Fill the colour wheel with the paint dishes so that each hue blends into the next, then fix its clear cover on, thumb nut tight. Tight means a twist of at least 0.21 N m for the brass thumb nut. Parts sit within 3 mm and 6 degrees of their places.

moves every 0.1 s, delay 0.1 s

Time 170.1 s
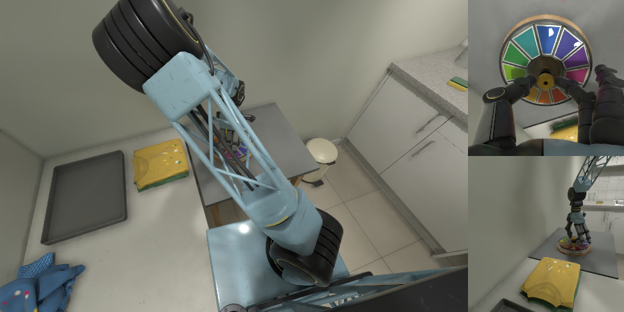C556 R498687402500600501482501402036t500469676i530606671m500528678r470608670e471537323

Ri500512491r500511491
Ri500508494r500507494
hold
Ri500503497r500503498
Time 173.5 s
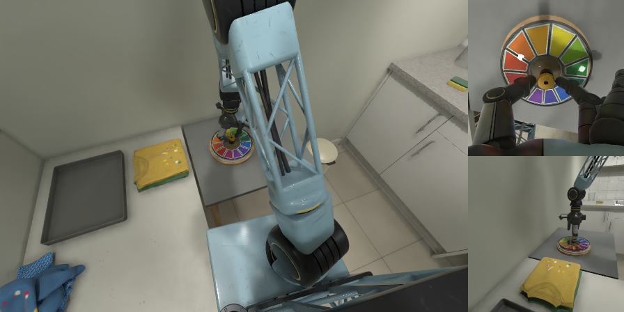C556 R498686402500600500572500569037t500469676i530625657m500529678r470623658e507524334

R501500500500471500500
R500500500500471500500
R500500500500471500500
R500499499500476500500
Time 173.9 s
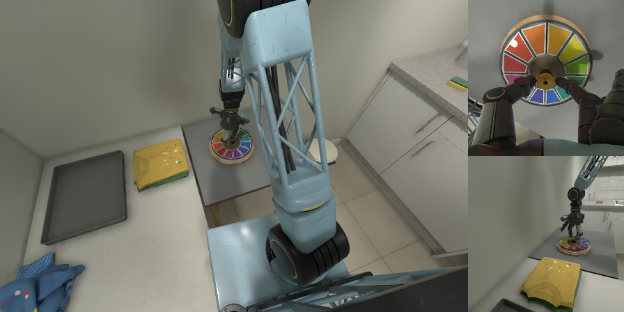C556 R498687402500600500534500594037t500469676i530625657m500529678r470623658e512523336

R500499499500488501500
R500500500
R501500500500500500500
R500500500
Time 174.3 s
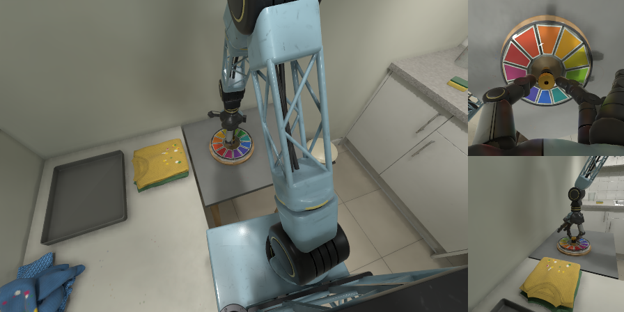C556 R498686402499600500518500598037t500469676i530625657m500529678r470623658e514523337

hold
hold
hold
Rt500503500m500497500
Rt500505500m500495500
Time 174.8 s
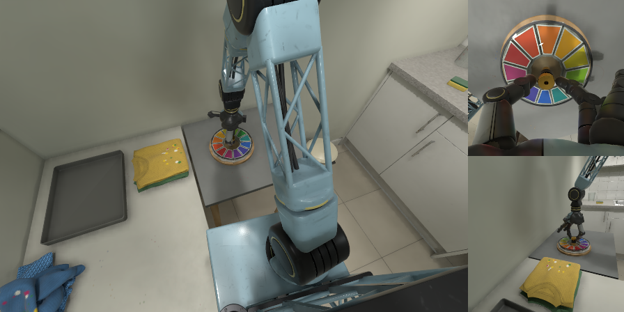C556 R498686402499600500518500598036t500469676i530625657m500529678r470623658e514523337

Rt500505500m500495500
Rt500505500m500495500
Rt500505500m500499500
Rt500502499m500497499r500501499
Rt500504498i500495504m500493497r500499501
Rt500505498i500493506m500490497r500494505
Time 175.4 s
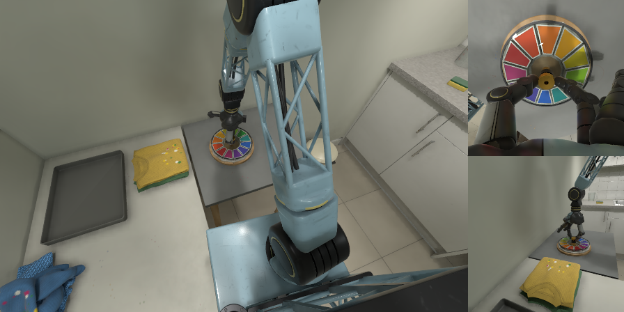C556 R498686402499600500518500598028t500474676i530625657m500525678r470623659e514523337

Ri500493506r500491507
Ri500492506r500491507
Ri500492506r500492506
Ri500492506r500492505
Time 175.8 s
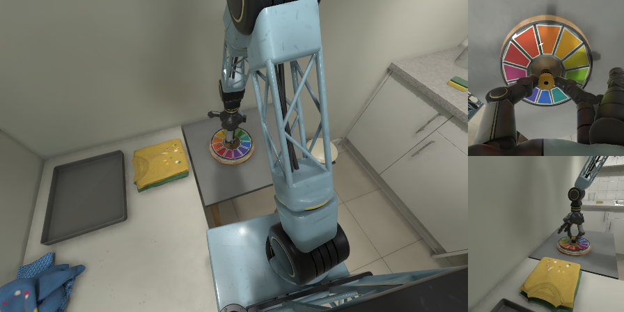C556 R498687402499600500518500598026t500474676i530615664m500524678r470614666e514523337

Ri500492505r500492505
Ri500492505r500494504
Ri500492505r500493504
Ri500492505r500495503
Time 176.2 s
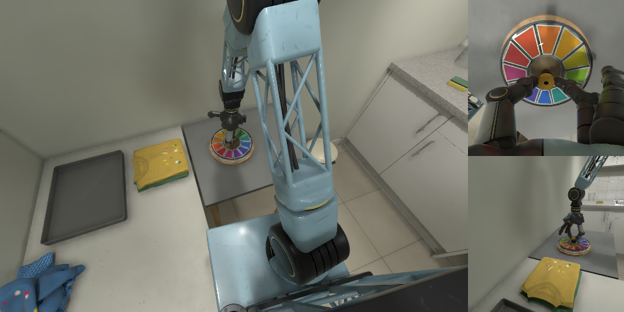C556 R498687402499600500518500598026t500474676i530606671m500524678r470605672e514523337

hold
Rr500498501
hold
hold
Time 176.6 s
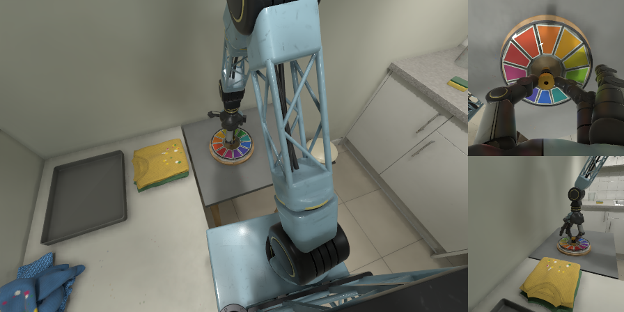C556 R498687402499600500518500598026t500474676i530599675m500524678r470598675e514523337

hold
Rr500498500
hold
Rr500498501
Rr500497501
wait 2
R500500500500505500500
R500500500500516500500
R500500500500526500500
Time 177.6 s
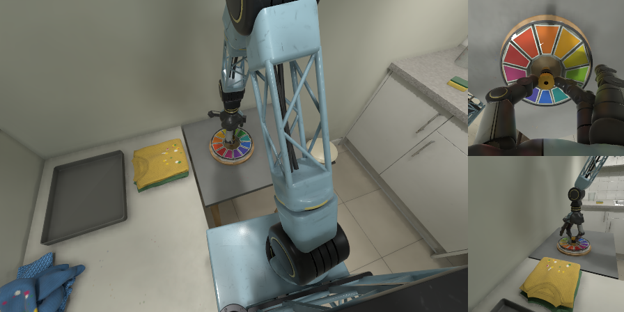C556 R498687402500600500529500596026t500474676i530599675m500524678r470595676e513523336

R500500500500530500500
R500500500500530500500
R500500500500530500500
R500500500500530500500
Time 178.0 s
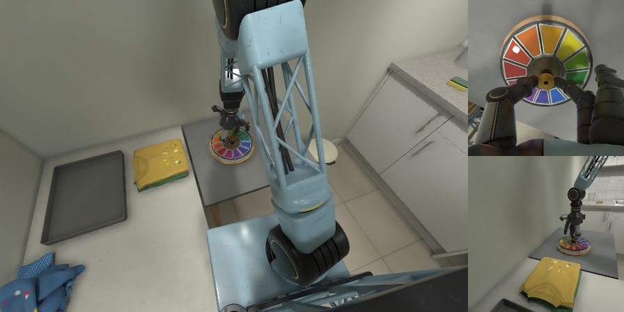C556 R498687402499600500569500573026t500474676i530599675m500524678r470595676e507523334

R500500500500530500500
R500500500500530500500
R500500500500526500500
R500500500500515500500
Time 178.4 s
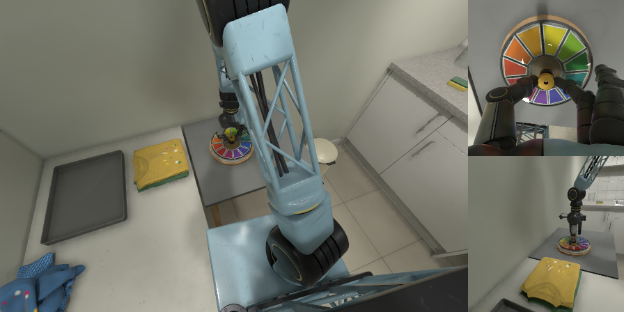C556 R498687402499600500593500536026t500474676i530599675m500524678r470595676e501525333

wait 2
Rm500492498
Rt500502499m500497499
Rt500499500m500501500
hold
Rt500499500
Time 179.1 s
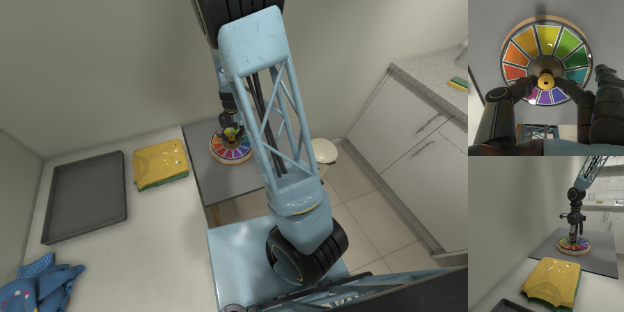C556 R498687402500600501594500533030t500472676i530599675m500526678r470595676e501525332

Rt500499500m500501500
Rt500498500m500502500
Rt500496500m500504500
Ri500503498m500503500r500504498
Ri500514491r500515492
Ri500515490r500517491
Ri500516489r500520487
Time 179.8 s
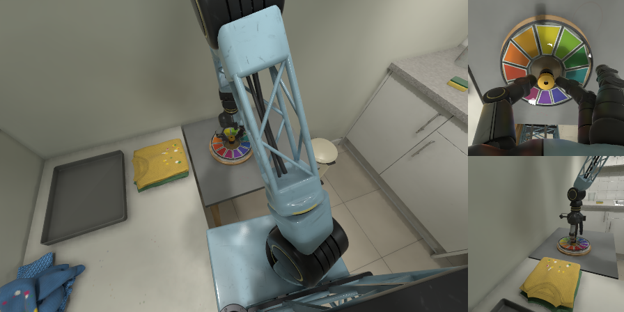C556 R498687402500600500594500533037t500469676i530606671m500529678r470603672e501525332

Ri500513490r500516489
Ri500510492r500512491
Ri500507495
Ri500504497r500502498
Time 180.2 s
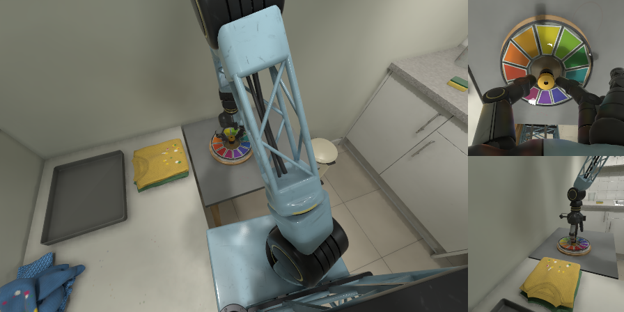C556 R498687402500600501594500533037t500469676i530622659m500529678r470623658e501525332

hold
Rr500502498
Rr500504497
hold
Rr500502498
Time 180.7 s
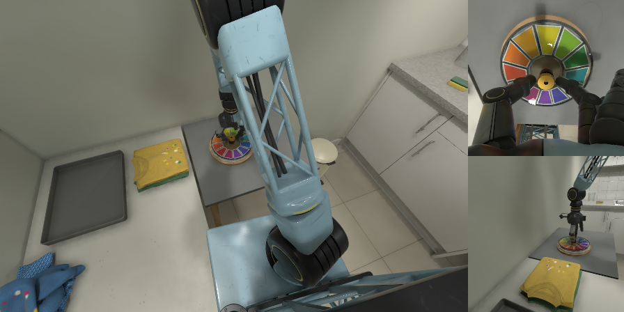C556 R498687402500600501594500533037t500469676i530625657m500529678r470624658e501525332

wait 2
Rt500502500m500497500
Rt500505500m500495500
Rm500495500
Rt500505500m500495500
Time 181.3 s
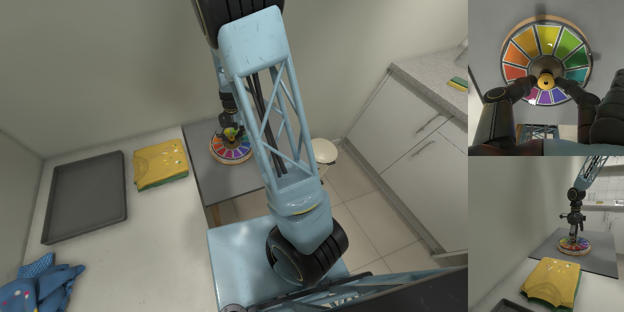C556 R498687402500600501594500533030t500472676i530625657m500525678r470625657e501525332

Rt500505500m500499500
Rt500501500m500498499
Rt500503499i500497502m500493498r500497503
Rt500505498i500493506m500490497r500493506
Ri500493506r500493506
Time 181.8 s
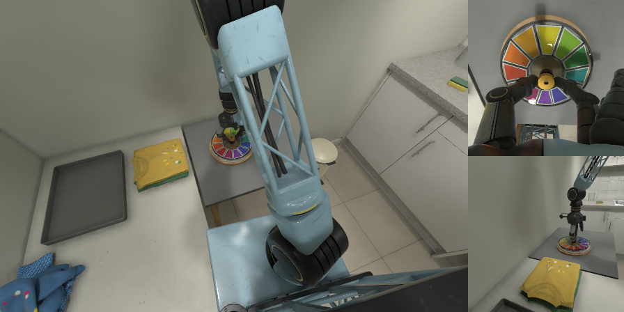C556 R498687402500600501594500533027t500474676i530622660m500524678r470622659e501525332

Rt500506498i500492506m500490497r500492506
Ri500492506r500492506
Ri500492506r500492506
Ri500492505r500492505
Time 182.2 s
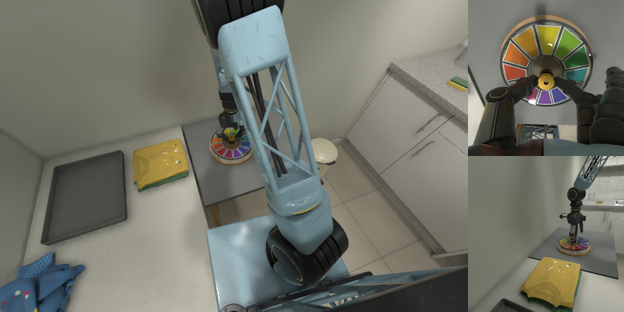C556 R498687402500600501594500533026t500474676i530612667m500524678r470613667e501525332

Ri500492505r500492505
Ri500492505r500492505
Ri500492504r500492505
hold
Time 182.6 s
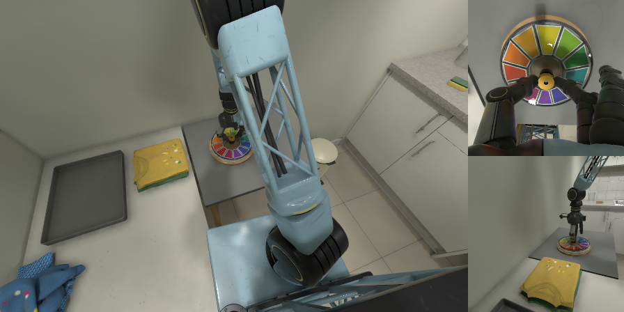C556 R498687402500600501594500533026t500474676i530602673m500524678r470603673e501525332

hold
Ri500495502r500499500
hold
hold
Rr500497501
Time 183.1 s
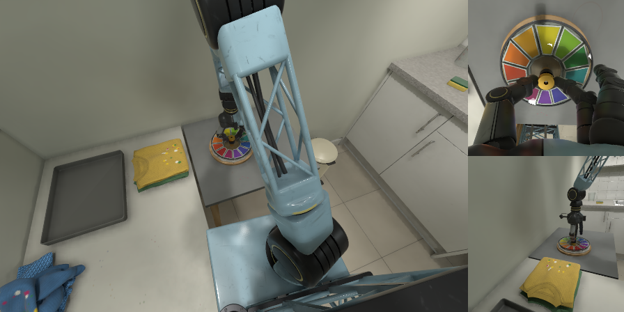C556 R498687402500600501594500533026t500474676i530595676m500524678r470599674e501525332

hold
hold
Rr500497501
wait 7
R500499499500502500500
R500499499500508500500
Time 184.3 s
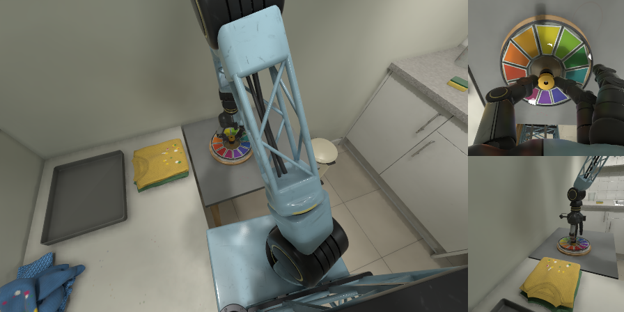C556 R498687402500600501595500533026t500474676i530595676m500524678r470594676e501525332

R500500500500513501500
R500500500500515501500
R500499500500515500500
R500500500500515500500
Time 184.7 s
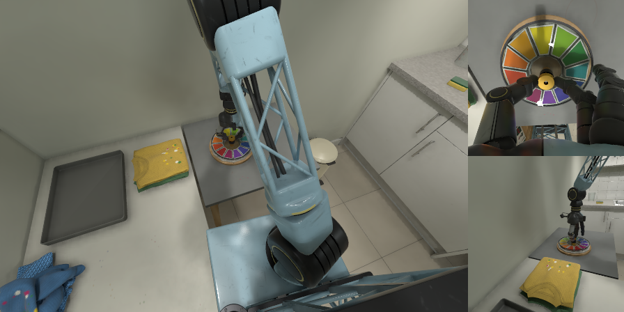C556 R498687402499600501599501514026t500474676i530595676m500524678r470594676e498525331

R500500500500515500500
R500499499500515500500
R500500500500515500500
R500500500499515500500
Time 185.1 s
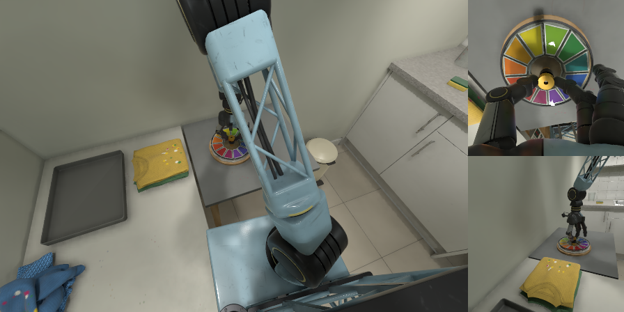C556 R498687402499600501600501491026t500474676i530595676m500524678r470594676e495526330

R500499500499515500500
R500500500500515500500
R500500500500515500500
R500500500500515500500
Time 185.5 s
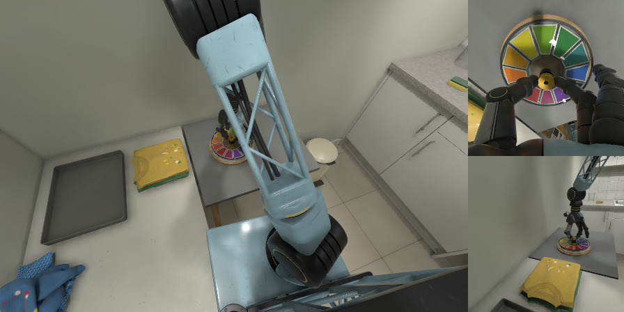C556 R498687402499600500595501468026t500474676i530595676m500524678r470594676e492527330

R500500500500515500500
R500499500500515500500
R500500500500515500500
R500500500500515500500
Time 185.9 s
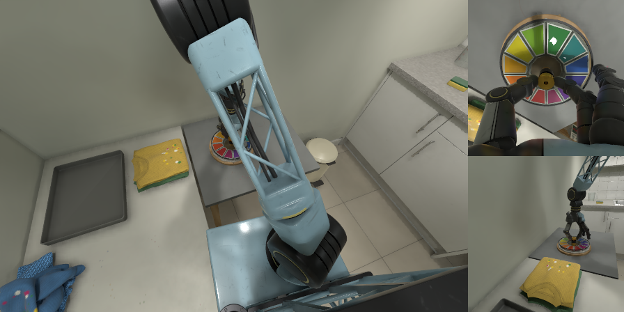C556 R498687402499600500585501447026t500474676i530595676m500524678r470594676e489528329

R500500500500513500500
R500500500500508500500
hold
hold
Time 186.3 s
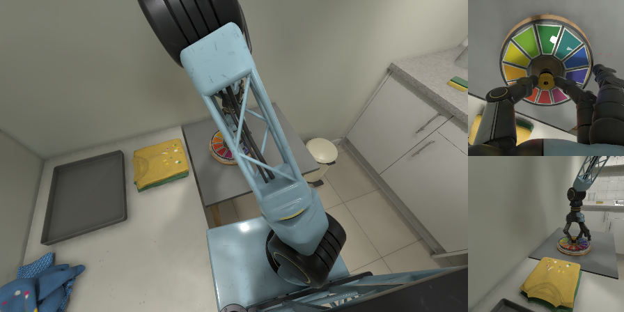C556 R498687402499600500575501434026t500474676i530595676m500524678r470594676e487529328

R500500500500503500500
R500499500500515500500
R500500500500526500500
R500500500500530500500
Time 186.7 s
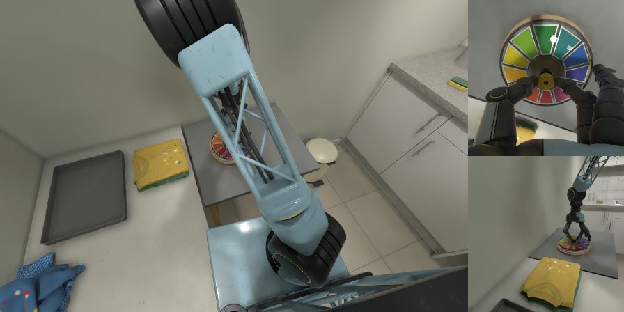C556 R498687402499600500565501424026t500474676i530595676m500524678r470594676e484530327

R500500500500530500500
R500500500500530500500
R500500500500530500500
R500500500500530500500
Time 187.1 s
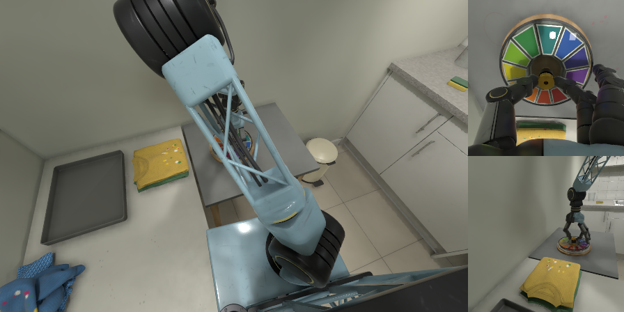C556 R498687402499600501523501403026t500474676i530595676m500524678r470594676e477534325

R501500500500530500500
R500500500500526500500
R500500500500515500500
hold
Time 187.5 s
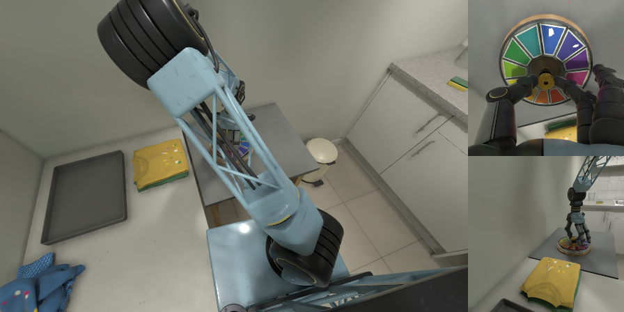C556 R498687402500600501483500402026t500474676i530595676m500524678r470594676e472537323

hold
R500500500500500500500m500491497
Rt500502499m500496499
Rt500499500m500501500
hold
Rt500499500m500501500
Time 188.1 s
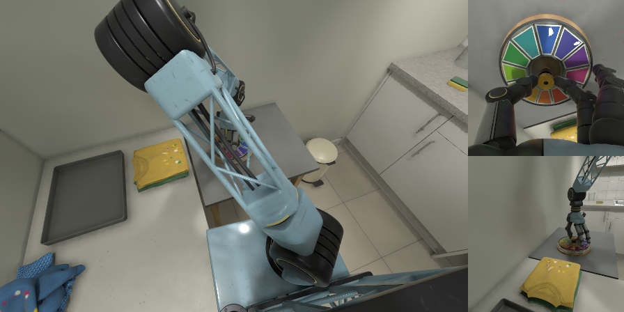C556 R498687402500600501481501402031t500472676i530595676m500526678r470594676e472537323

Rt500499500m500501500
Rt500498500m500502500
Rt500496500m500503500
Rt500497500i500502499m500503500r500502499
Ri500515492r500515492
Ri500517491r500520489
Ri500516490r500520488
Ri500515489r500516489
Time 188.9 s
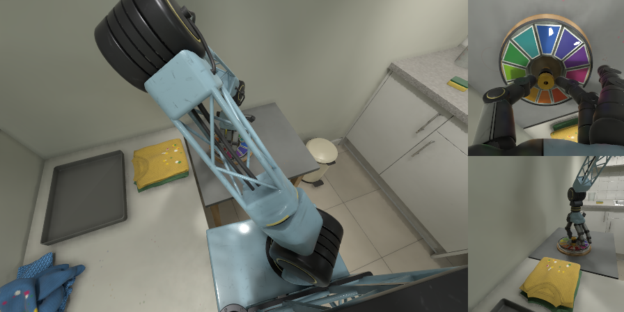C556 R498687402500600501481501402036t500469676i530609669m500529678r470610668e472537323

Ri500513490r500511492
Rr500507494
Ri500505496
Rr500503497
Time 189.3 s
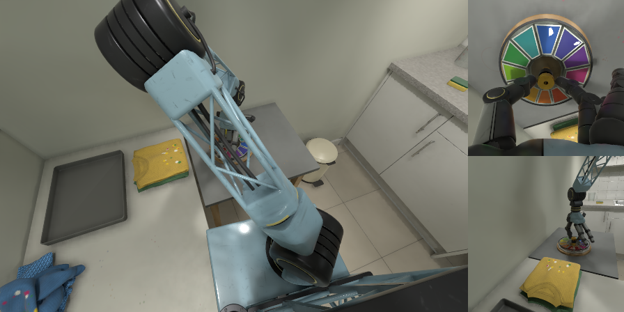C556 R498687402500600501481501402037t500469676i530624658m500529678r470622659e472537323

hold
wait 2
R500500500500496500500
R500500500500485500500
R500500500500474500500
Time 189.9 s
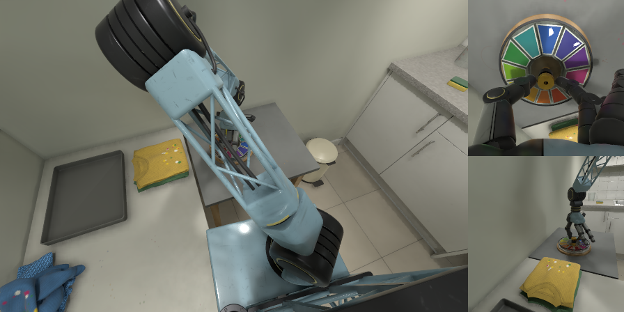C556 R498687402500600501491501400037t500469676i530624657m500529678r470622659e474536324

R500499500500470500500
R501499500500470500500
R500500500500470500500
R500500500500470500500
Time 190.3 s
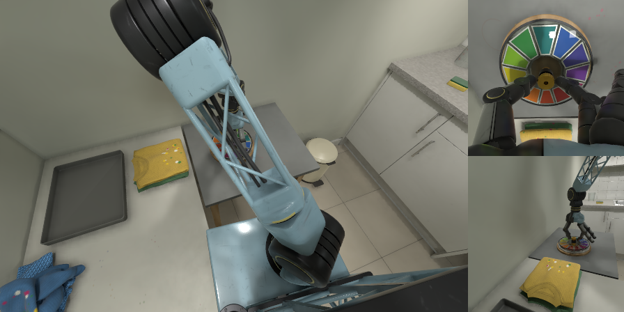C556 R498687402499600500537501407037t500469676i530624657m500529678r470622659e480532326

R500500500500470500500
R500499500500470500500
R500499500500470500500
R500500499501470500500
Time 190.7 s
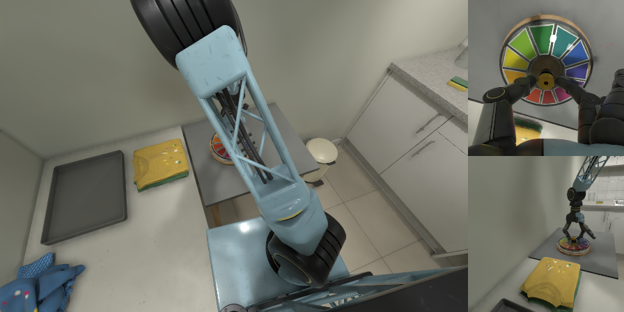C556 R498687402500600500575500434037t500469676i530624657m500529678r470622659e487529328

R500500499501470500500
R501499500500470500500
R501500500500471500500
R500500500500471500500
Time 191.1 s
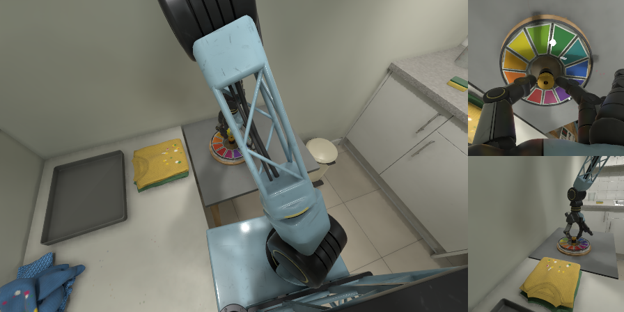C556 R498687402500600501597501474037t500469676i530624657m500529678r470622659e493527330

R500499500500470500500
R500500500500470500500
R500500500500470500500
R500500500500470500500
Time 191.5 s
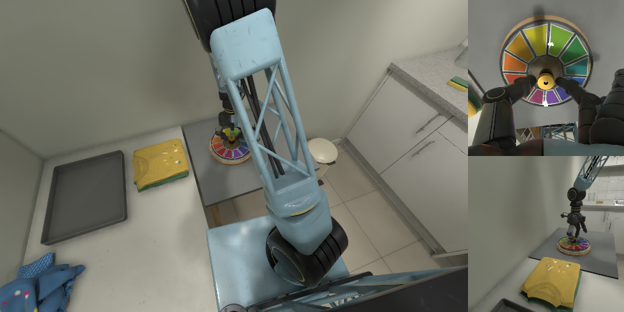C556 R498687402500600501598500520037t500469676i530624657m500529678r470622659e500525332

R500500500500470500500
R500500500500470500500
R500499500500471500500
R501499500500471500500
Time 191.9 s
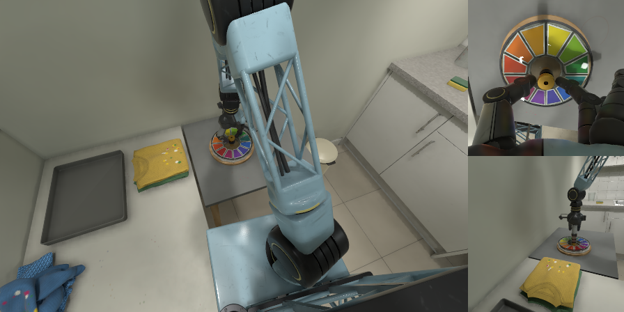C556 R498687402500600501578500562037t500469676i530624657m500529678r470622659e505524334

R501500500500471500500
R500500500500471500500
R500500500500471500500
R500500500500472500500
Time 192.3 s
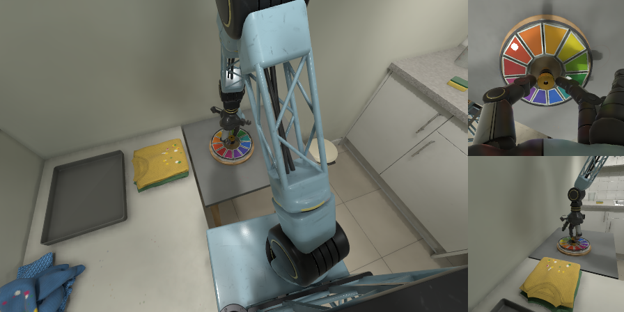C556 R498687402500600501543499590037t500469676i530624657m500529678r470622659e511523336

R500500500500474500500
R500500500500484500500
hold
R500500500499500501500
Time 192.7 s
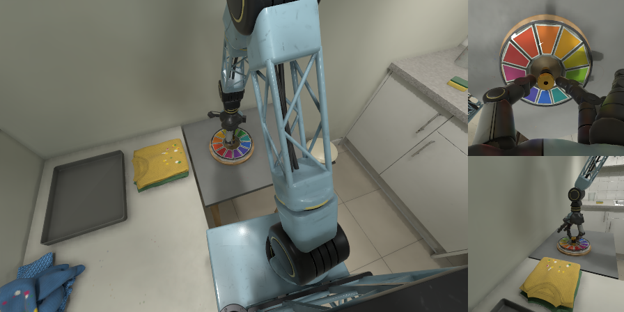C556 R498687402500600501519499598037t500469676i530624657m500529678r470622659e514523337

hold
R500499500500500500500
hold
hold
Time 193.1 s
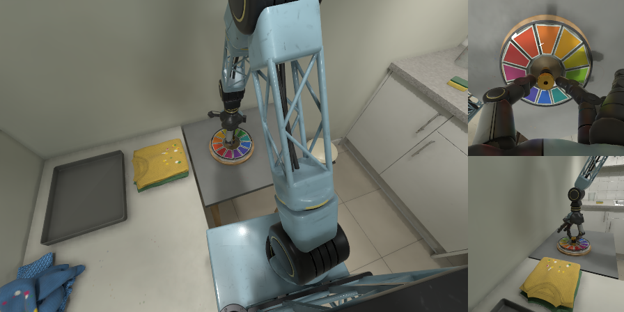C556 R498687402499600500519500598037t500469676i530624657m500529678r470622659e515523337

hold
Rt500502500m500497500r500502498
Rt500505500m500494500
Rt500505500
